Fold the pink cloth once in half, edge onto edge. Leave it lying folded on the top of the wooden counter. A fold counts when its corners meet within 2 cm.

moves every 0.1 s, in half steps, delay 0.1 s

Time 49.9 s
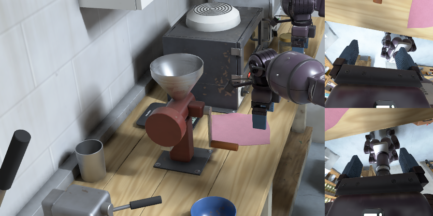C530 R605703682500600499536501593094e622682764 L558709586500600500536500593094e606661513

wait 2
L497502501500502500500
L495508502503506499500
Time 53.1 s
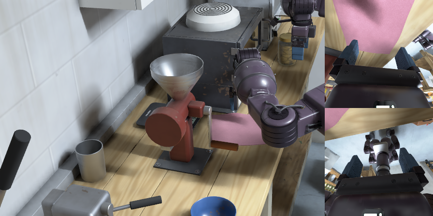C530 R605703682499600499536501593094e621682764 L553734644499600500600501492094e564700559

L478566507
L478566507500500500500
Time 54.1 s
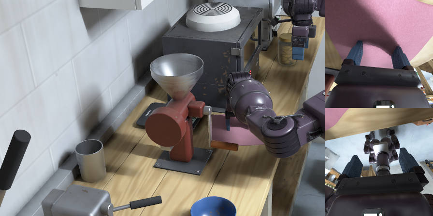C530 R605703682499600499536501593094e622682764 L547754646500600501600500492074e565710561

hold
L501504498
L501492496
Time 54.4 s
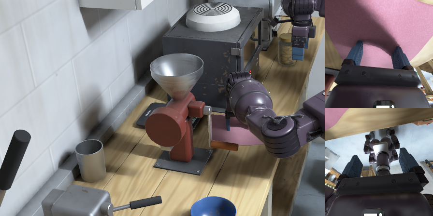C530 R605703682500600499536501593094e622682764 L547754646500600501600500492074e565710561

L500490494
L499492491
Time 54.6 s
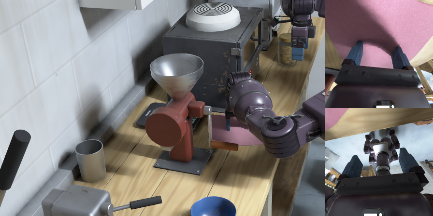C530 R605703682500600499536501593094e621682764 L547754646500600500600500492074e565710561

L500504494
L499514497500500500487
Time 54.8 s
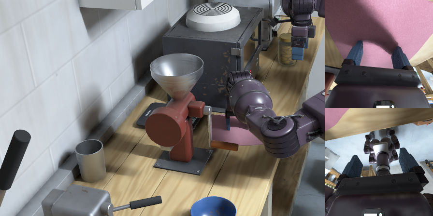C530 R605703682500600499536501593094e621682764 L547753645500600500600500492074e565710560

L498512499
L496506499500500500475
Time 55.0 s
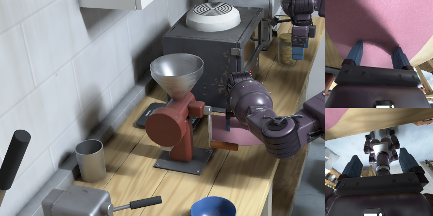C530 R605703682500600499536501593094e621682764 L547754645500600500600500492074e566710560

L494506498
L494506498498500499490
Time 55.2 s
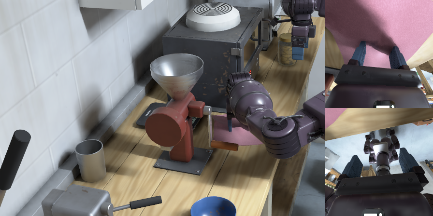C530 R605703682499600499536501593094e621682764 L547754645500600501600500492053e566710560

L494506498498500499490
L494506498500500500490
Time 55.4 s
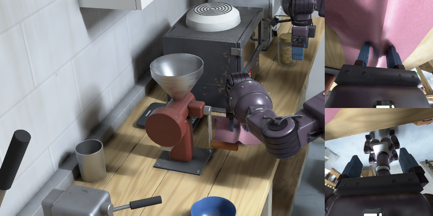C530 R605703682500600499536501593094e621682764 L546754645500600500600500492043e566710560

L494506498500500500490
L495506496498500499490
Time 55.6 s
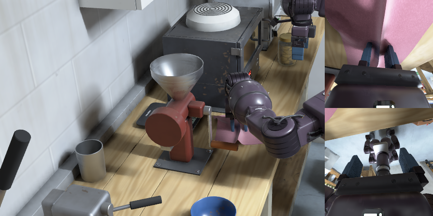C530 R605703682500600499536501593094e621682764 L546754645500600500600500492034e566710560

L493506496498500499490
L495506496500500500490
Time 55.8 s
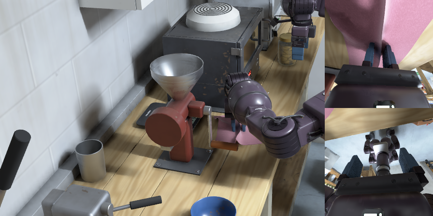C530 R605703682500600499536501593094e621682764 L545754645500600501600500492024e566710560

L497506497500500500490
hold
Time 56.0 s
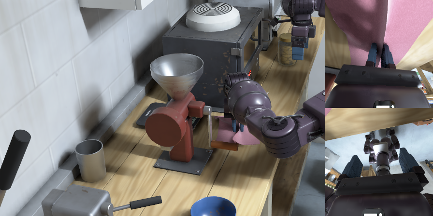C530 R605703682500600499536501593094e621682764 L545754644500600501600500492014e566710560

L498506499498498499495
L498506499498498499495
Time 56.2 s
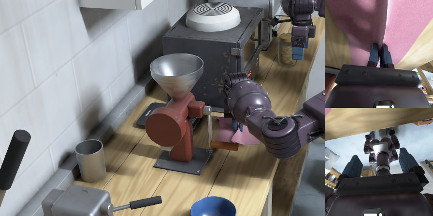C530 R605703682500600499536501593094e621682764 L545754644500600501600500491010e566710560

hold
hold
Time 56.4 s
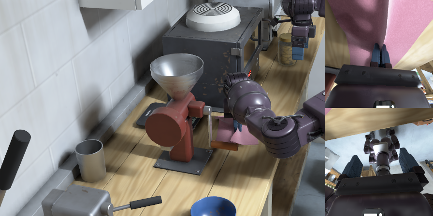C530 R605703682500600499536501593094e621682764 L545754644500600500600500492003e566710560

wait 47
L498498499
L496488499
L492468497
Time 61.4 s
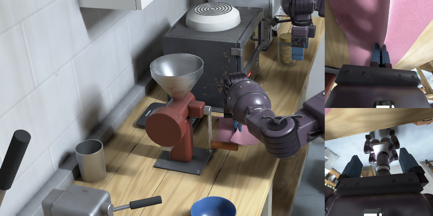C530 R605703682500600499536501593094e621682764 L544754644500600500600500492003e566710560

L491450497
L488446498
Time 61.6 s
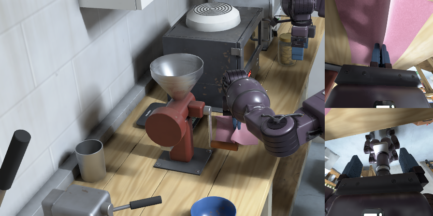C530 R605703682500600499536501593094e621682764 L544750644500600500600500492003e565709560

L490456499
L494474498
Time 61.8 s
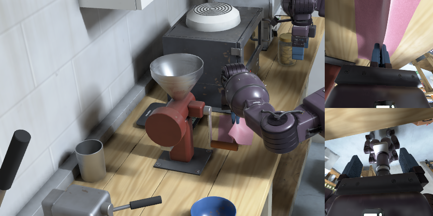C530 R605703682499600499536501593094e621682764 L543745644500600500600500492003e564706560

hold
hold
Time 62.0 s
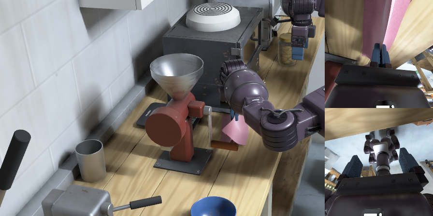C530 R605703682500600499536501593094e621682764 L542742643500600500600500492003e564704560

hold
hold
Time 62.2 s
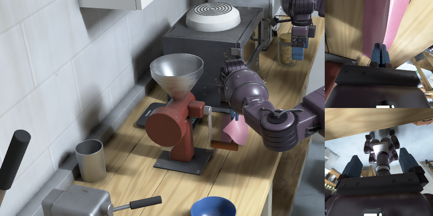C530 R605703682500600499536501593094e621682764 L542742643500600500600500492003e564704560

hold
hold
hold
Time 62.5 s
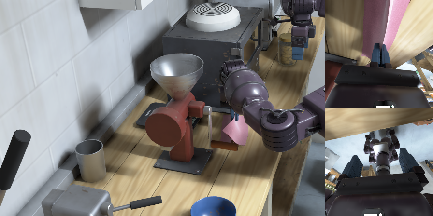C530 R605703682500600499536501593094e621682764 L542742643500600500600500492003e564704560

L497496501
L493474502501500504500
L487452502501500509500e494468500
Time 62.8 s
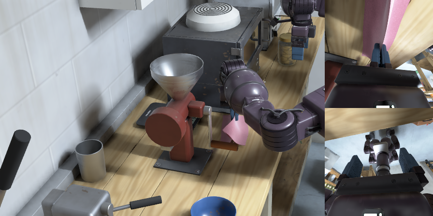C530 R605703682500600499536501593094e621682764 L542742643500600500600500492003e564704560

L489452501501500509500
L500472500500500506500
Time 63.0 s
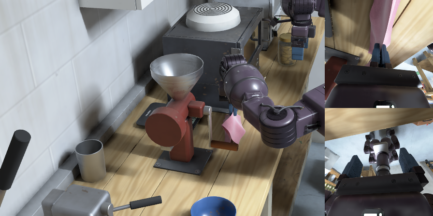C530 R605703682500600499536501593094e621682764 L540735643496600500600504492003e563701560

L522494499501500509500
L541508497502500513500
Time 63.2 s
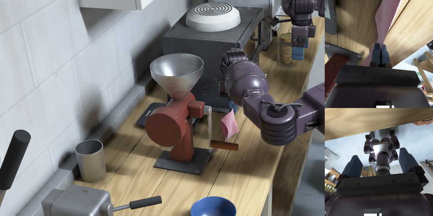C530 R605703682499600499536501593094e621682764 L541733643495600500600505492003e563699560

L561518496502500518500
L570526494500502523500
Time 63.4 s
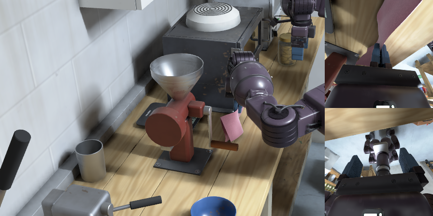C530 R605703682500600499536501593094e621682764 L546734643489599501599511492003e564699558

L576536494501502528500
L574542494502500530500
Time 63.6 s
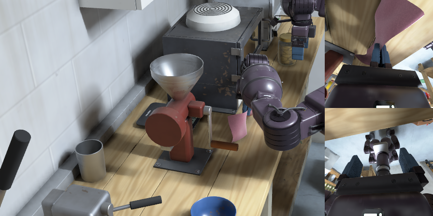C530 R605703682500600499536501593094e621682764 L554737642479598501597521492003e565700556

L565542495504500531500
L554538497503500533500
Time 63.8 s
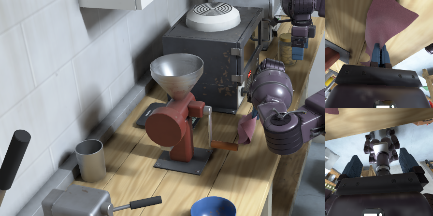C530 R605703682500600499536501593094e621682764 L561742642468595502595532492003e566703555

L543534498503500535500
L535528497501500534500
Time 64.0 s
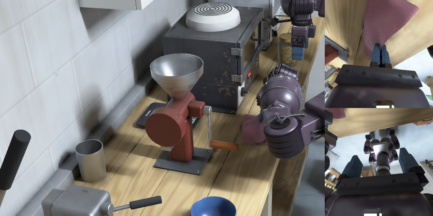C530 R605703682500600499536501593094e621682764 L566746642457590504590543493003e567707555

L528522497502500530500
L523516500502500526500
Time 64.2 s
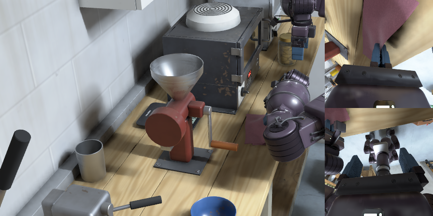C530 R605703682500600499536501593094e621682764 L569748641449586504586551493003e567711557

L515508499501500515500
L506504500
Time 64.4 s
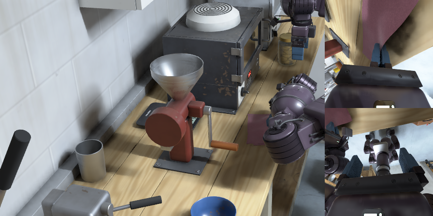C530 R605703682500600499536501593094e621682764 L571750641441580505580560494003e567714558

hold
hold
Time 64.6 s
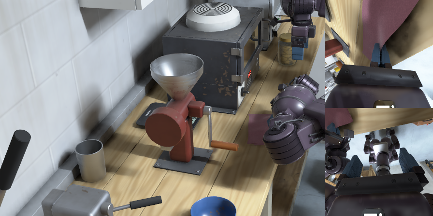C530 R605703682500600499536501593094e621682764 L572750641439579505579561494003e568715559

hold
L500500500500500500518
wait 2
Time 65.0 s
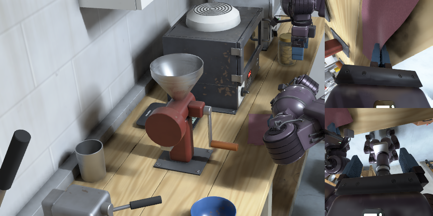C530 R605703682500600499536501593094e621682764 L572750641439579505579561494003e568715559

hold
hold
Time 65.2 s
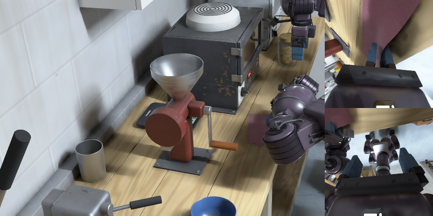C530 R605703682500600499536501593094e621682764 L572750641439579505579561494015e568715559

hold
L503498499501500498500
L513494500500500487500
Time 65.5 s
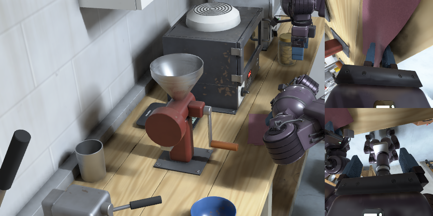C530 R605703682500600499536501593094e621682764 L572750641439579505579561494021e568715559

L522490497498500476503
L525486496496500469500
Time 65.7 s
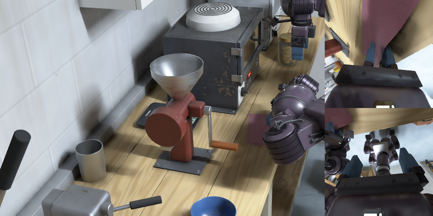C530 R605703682500600499536501593094e621682764 L573750641442581505581559494021e568714558

L522482493497500465508
L517476487497500465500
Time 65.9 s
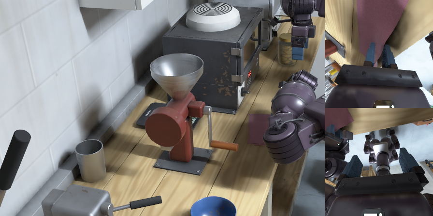C530 R605703682500600499536501593094e621682764 L576748640451587504587549493021e567713558

L510470482497500465510
L502462475497500465500e505456466
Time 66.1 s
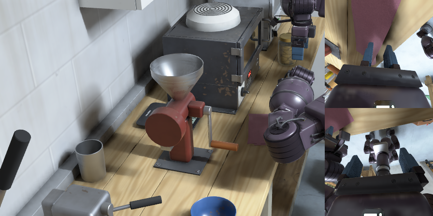C530 R605703682500600499536501593094e621682764 L578746639462592503592538493029e567711556

L495456471497500465510e509448456
L488450460498500468500
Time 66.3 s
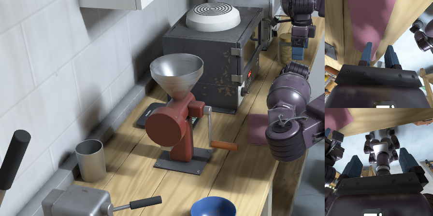C530 R605703682500600499536501593094e621682764 L578742637474597502596526492034e568707553

L483446450499500472513
L475442438499500478500
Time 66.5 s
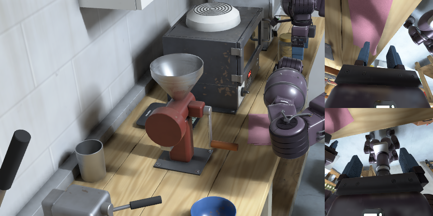C530 R605703682499600499536501593094e622682764 L577737633485599501599515492044e569701548

L470440433497500484509
L474448440498500489500
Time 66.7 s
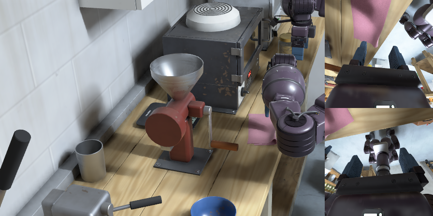C530 R605703682500600499536501593094e622682764 L576733629492600501599508492057e573695541

L480462455499500491500
L489482477
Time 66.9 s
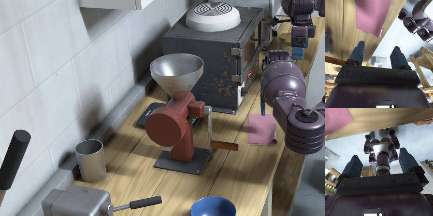C530 R605703682500600499536501593094e622682764 L572725620498600500600502492066e577689534

L496494492
hold
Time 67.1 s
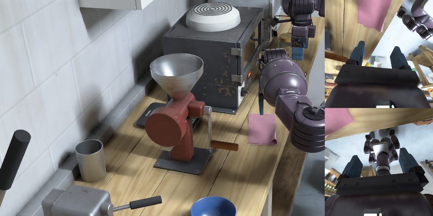C530 R605703682500600499536501593094e622682764 L571723617500600500600500492066e579686532

L500500500
L495508502500498500460
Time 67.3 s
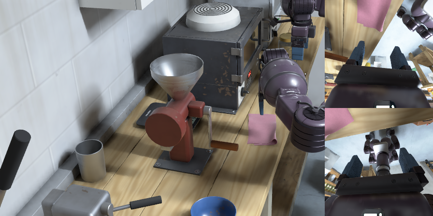C530 R605703682500600499536501593094e622682764 L571723617500600500600500492066e579686531

L483532513500500500460
L471558522500500500460
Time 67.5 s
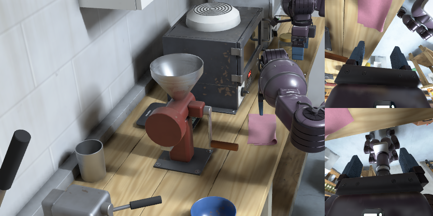C530 R605703682500600499536501593094e622682764 L570724618500600500600500492066e579686532

L460576529
L460580529
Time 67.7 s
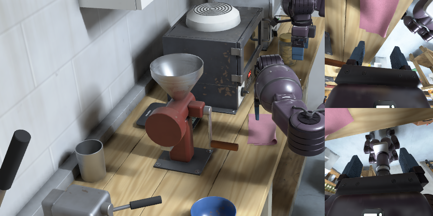C530 R605703682500600499536501593094e622682764 L568729620500600500600500492066e577690534

L471572522499500502460
L485564514499500502463
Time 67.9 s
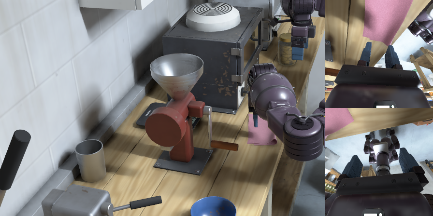C530 R605703682500600499536501593094e622682764 L563737623500600500600500492037e575696537

L496558507
L506552500
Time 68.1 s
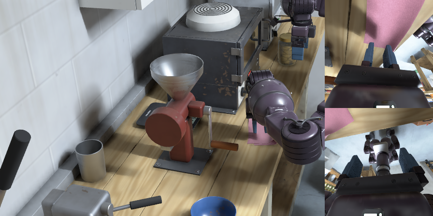C530 R605703682500600499536501593094e622682764 L561745625500600500600500492023e575700539

L520538498
L529522495
